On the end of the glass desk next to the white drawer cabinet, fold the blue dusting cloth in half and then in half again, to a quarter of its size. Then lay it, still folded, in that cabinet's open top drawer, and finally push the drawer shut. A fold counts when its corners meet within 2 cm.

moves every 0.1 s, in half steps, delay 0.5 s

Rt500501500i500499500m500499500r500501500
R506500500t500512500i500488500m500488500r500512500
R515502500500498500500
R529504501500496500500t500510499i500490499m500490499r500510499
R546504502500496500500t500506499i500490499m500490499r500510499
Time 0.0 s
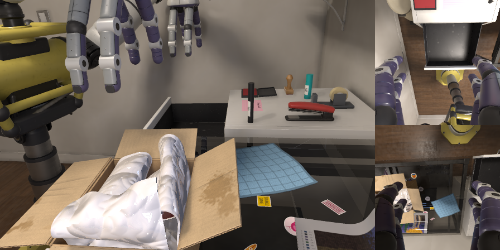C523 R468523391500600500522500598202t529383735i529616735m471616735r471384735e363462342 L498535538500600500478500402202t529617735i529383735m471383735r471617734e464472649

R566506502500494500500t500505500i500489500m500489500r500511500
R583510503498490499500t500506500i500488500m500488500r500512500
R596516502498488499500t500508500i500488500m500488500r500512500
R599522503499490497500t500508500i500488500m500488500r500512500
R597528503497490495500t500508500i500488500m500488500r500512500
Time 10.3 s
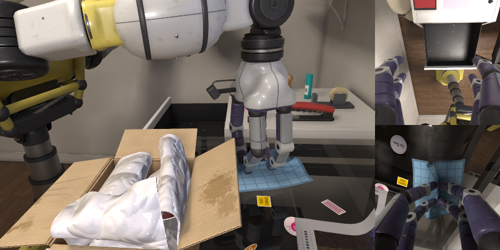C523 R536585392500600500481500598000t529488735i529514735m471512736r471487736e419508381 L498535538500600500478500402202t529617735i529383735m471383735r471617734e464472649

hold
hold
R500494500
R499484502
R499466502
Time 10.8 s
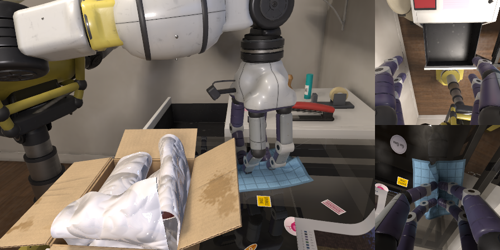C523 R536585392500600500481500598000t529489735i529513735m471512735r471487735e419509381 L498535538500600500478500402202t529617735i529383735m471383735r471617734e464472649

R500452500
R500458500
R500474500
R500490500
hold
hold
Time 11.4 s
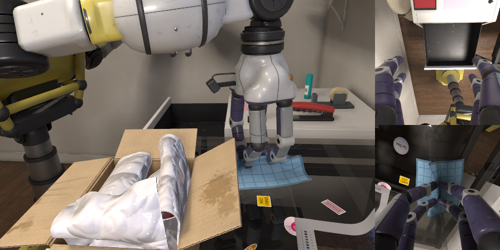C523 R536580392500600500481500598000t529489735i529513735m471512735r471487735e419507382 L498535538500600500478500402202t529617735i529383735m471383735r471617734e464472649

hold
hold
hold
hold
hold
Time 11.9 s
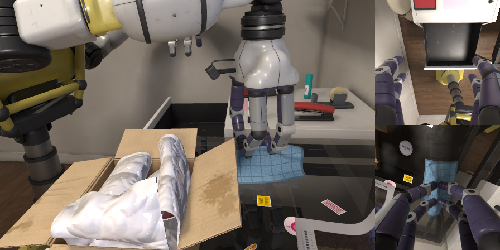C523 R536574392500600500481500598000t529489735i529513735m471512735r471487735e419505385 L498535538500600500478500402202t529617735i529383735m471383735r471617734e464472649

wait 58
R500490500 Lt500496500i500504500m500504500r500496500
R499478502 Lt500488500i500512500m500512500r500488500
R497458503 Lt500489500i500512500m500512500r500488500
R492446504500498500500 Lt500491500i500511500m500511500r500489500
R486454506498488499500 Lt500494500i500511500m500511500r500489500
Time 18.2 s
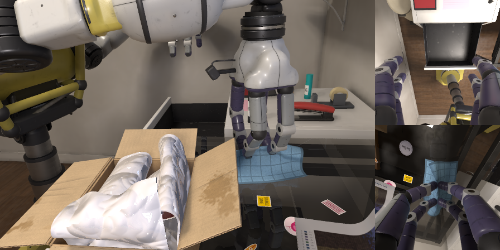C523 R536575392500600500481500598000t529489735i529513735m471512735r471487735e419505385 L498535538500600500478500402202t529617735i529383735m471383735r471617734e464472649

R482474509497478497500 Lt500495500i500511500m500511500r500489500
R481488509495470496500 Lt500494500i500511500m500511500r500489500
R481490509497466497500 Lt500493500i500511500m500511500r500489500
R480494511497464495500 Lt500492500i500511500m500511500r500489500
R478498510497464495500 Lt500492500i500511500m500511500r500489500
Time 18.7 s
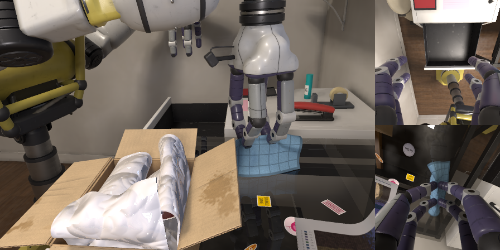C523 R535566392500600500480500598000t529489735i529513735m471512735r471487735e419502387 L498535538500600500478500402180t529604735i529398735m471398735r471602735e464472649

R476498511499464497500 Lt500491500i500511500m500511500r500489500
R475500513499464497500 Lt500491500i500511500m500511500r500489500
R475502513499466497500 Lt500490500i500511500m500511500r500488500
R474502511499466497500 Lt500490500i500512500m500512500r500488500
R474500511499464497500 Lt500490500i500512500m500512500r500488500
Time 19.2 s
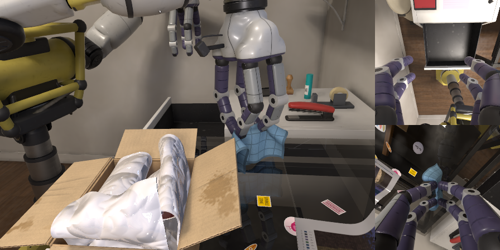C523 R530562395505600495451507587000t530489735i529513735m471512735r471487735e410493373 L498535538500600500479500402148t529591735i529417735m471417735r471583735e464472649

R474502511499464497500r500534482 Lt500491500i500512500m500512500r500488500
R476502511497466497500e475494467 Lt500490500i500512500m500512500r500488500
R477502512497466497500m500466482e475492471 Lt500489500i500512500m500512500r500488500
R478502510499466497500 Lt500488500i500512500m500512500r500488500
R477504507499464497500 Lt500488500i500513500m500513500r500488500
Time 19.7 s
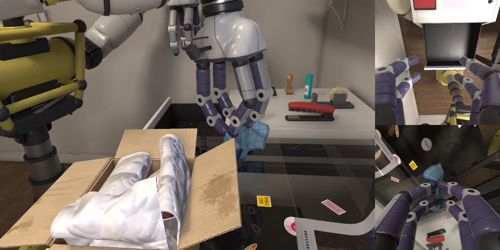C523 R524562398511599494427512567000t530489735i529513735m471512735r471487735e404490364 L498535538500600500478500402118t529576735i529433735m471433735r471566735e464472649

R481504507499468497500 Lt500488500i500512500m500512500r500488500
R481506507497474497500 Lt500487500i500506500m500506500r500494500
R472512510498484493500 Lt500487500i500504500m500504500r500496500
R459520512500494487500 Lt500498499i500505499m500505499r500496499
R448526511499498483500 Lt500492497i500515496m500515496r500485496
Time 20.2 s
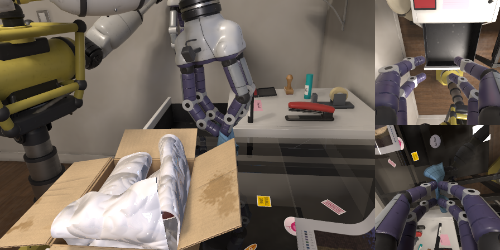C523 R517563401518598494408519534000t530489735i529513735m471512735r471487735e396488353 L498535538500600500479500402077t529557735i529454735m471454735r471546735e464472649

R449530509499500483500 Lt500496499i500504499m500504499r500496499
R448534511500500485500 Lt500489498i500510497m500510497r500490497
R447532509499500489500e459498464 Lt500502502i500494502m500494502r500506502
R447530509500500492500e461496469 Lt500501502i500492502m500492502r500508502
R447526509500498492500
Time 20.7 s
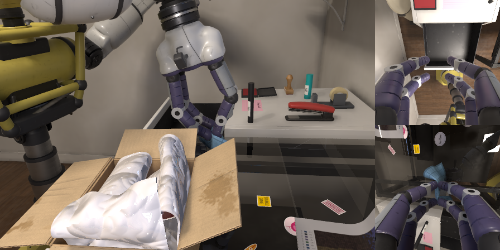C523 R510566404526596494405526518000t530489735i529513735m471512735r471487735e389488345 L498535538500600499479499402051t529541735i529464735m471464735r471536735e464472649

R450530507500498492500
R449532509500500492500
R448528511499500496500 Li500499500m500499500
R451522508499500497500
R463516505500500500500
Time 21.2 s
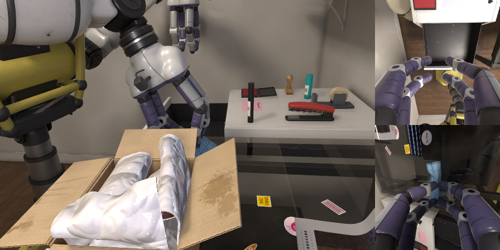C523 R495574407542590492411543517000t530489735i529513735m471511735r471487735e374487332 L498535538500600499478499402043t529536735i529467734m471467734r471533734e464472649

R476510503e489496495
R489506503
hold
hold
R503500499500500500500
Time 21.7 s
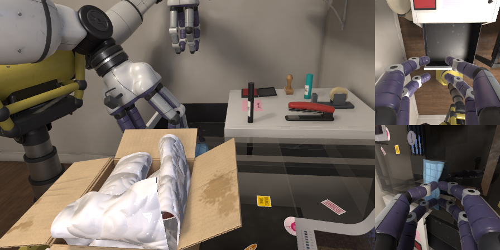C523 R483581409549587491415550516000t530489735i529513735m471511735r471487735e368489326 L498535538500600499478500402045t529536735i529465734m471465734r471535734e464472649

R500498500
hold
R500500500
hold
hold
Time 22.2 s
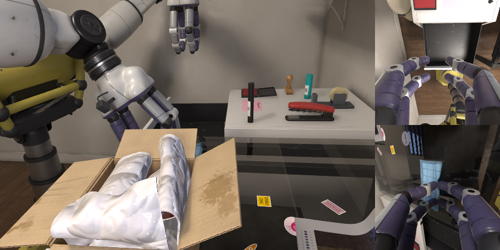C523 R480583409548587491414549516000t530489735i529513735m471511735r471487735e367488326 L498535538500600500478500402045t529536735i529465734m471465734r471535734e464472649

hold
R502500501
hold
hold
hold
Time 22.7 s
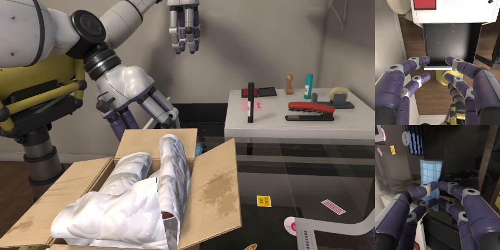C523 R480583409549587491415550516000t530489735i529513735m471511735r471487735e367488326 L498535538500600500478500402045t529536735i529465734m471465734r471535734e464472649

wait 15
R503492499
R507482498499500502500
R513470498500500506500
R517464499501500509500
R515468498502500507500
R511478499501500504500
R504490499
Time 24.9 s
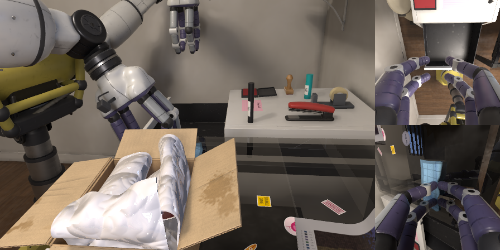C523 R480581409549587491415549516000t530489735i529513735m471511735r471487735e367488326 L498535538500600500478500402045t529536735i529465734m471465734r471535734e464472649

hold
hold
hold
hold
hold
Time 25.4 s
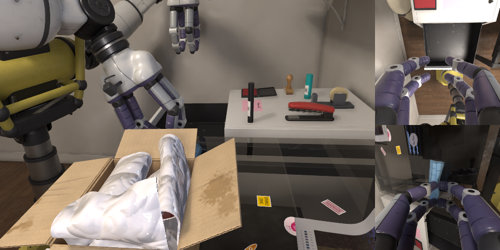C523 R483574409543590492412544516000t530489735i529513735m471511735r471487735e369486328 L498535538500600500478500402045t529536735i529465734m471465734r471535734e464472649

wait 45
R502500507
R501500517
R501500530499500497500e515486519
R501500536e518484522
R496508526499500496500
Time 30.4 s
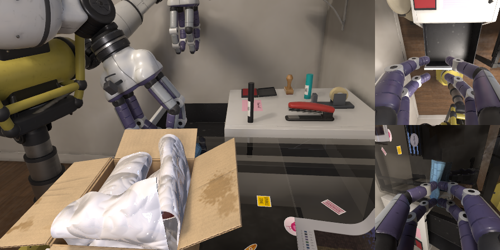C523 R483574409544590492412544516000t530489735i529513735m471511735r471487735e369485328 L498535538500600500478500402045t529536735i529465734m471465734r471535734e464472649

R489520509500500494500
R485524493500500494500
R486520483
R490516478501500498500
R493516477
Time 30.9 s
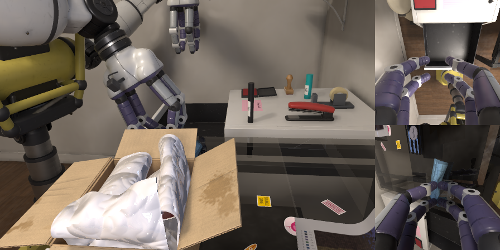C523 R484574416545589491413546516000t530489735i529513735m471511735r471487735e372483332 L498535538500600500478500402045t529536735i529465734m471465734r471535734e464472649

R493514475
R493512475500500500500
R494510479e485502489
R495508484
R499504491498500499500
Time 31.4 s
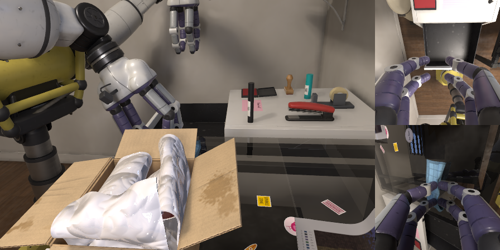C523 R481579412549587491415550516000t530489735i529513735m471511735r471487735e369486329 L498535538500600500478500402045t529536735i529465734m471465734r471535734e464472649

hold
hold
hold
hold
hold
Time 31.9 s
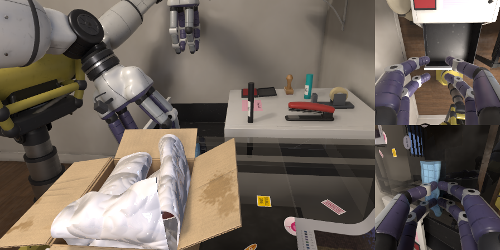C523 R479582407549587491415550516000t530489735i529513735m471511735r471487735e365488325 L498535538500600500478500402045t529536735i529465734m471465734r471535734e464472649

R498500499
R498498499
hold
hold
hold
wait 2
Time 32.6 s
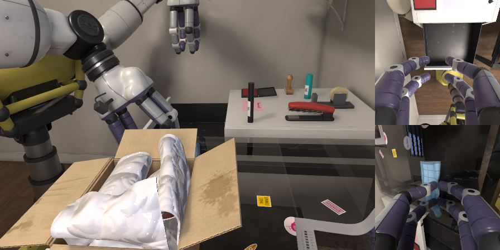C523 R479582407549587490415550516000t530489735i529513735m471511735r471487735e365488325 L498535538500600500478500402045t529536735i529465734m471465734r471535734e464472649

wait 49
Rt500524488
Rt500516491i500475487m500476487r500525487
Rt500499497i500495495m500497495r500504495
Rt500486499i500511499m500513499r500488499
Rt500484501i500515501m500516501r500485501
Rt500487502i500515503m500515503r500485503
Rt500496501i500506501m500506501r500494501
Rr500499500
Rt500501500
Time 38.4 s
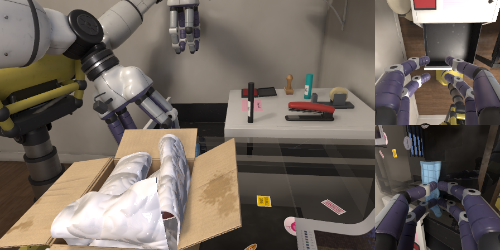C523 R479582407549587490415550516003t530485733i529514732m471514732r471486732e365488325 L498535538500600500478500402045t529536735i529465734m471465734r471535734e464472649

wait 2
R496494501
R493484502
R489468503 L499502491
R489454503501500504500 L498504480
R498436499502500513500e494470513 L497508461
R509420497504500522500e507464525 L494510444
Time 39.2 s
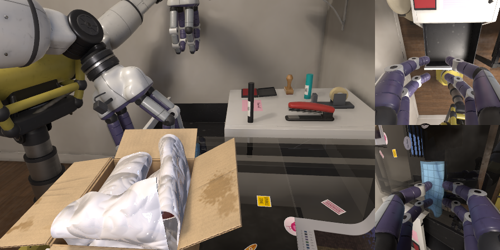C523 R479582407549587490415550516028t530473735i529527734m471527734r471473735e365488325 L498535538500600500478500402045t529536735i529465734m471465734r471535734e464472649

R517406499506500529500e522464536 L493514422
R520396498507500531500e534464546 L492516405
R522392496506500533500 L492520397498498499500
R521394494505500533500 L491520395e521474412
R520402483505502533500 L491522395e516476413
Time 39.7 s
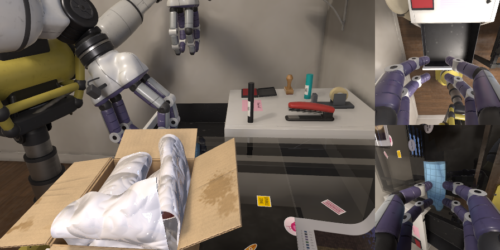C523 R477570407544589491412545516028t530473735i529527734m471527734r471473735e363482327 L498536532500600500479500402045t529535735i529464734m471464734r471535734e466469642

R516406469505502533500 L491520395e516484413
R512424447503500524500 L493520395e514490414
R508436427498500512500 L493520393e513494412
R499454408 L489520392494498498500e511496411
R497472403 L490518396e508498413
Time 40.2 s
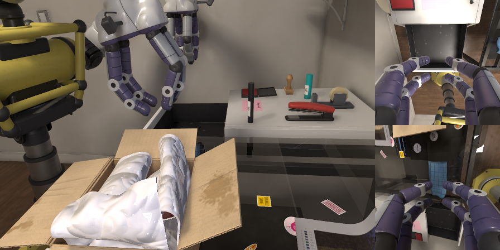C523 R480542406515599498403515518028t530473735i529527734m471527734r471473735e374474341 L495541505499600502480502402045t529535735i529464734m471464734r471535734e472461616

R497484394 L491520395e505502409
R496490390 L489520394e501506408
R495490394 L491520395e499508408
R494488398 L493518395e497510407
R494488398 L492520397e493512408
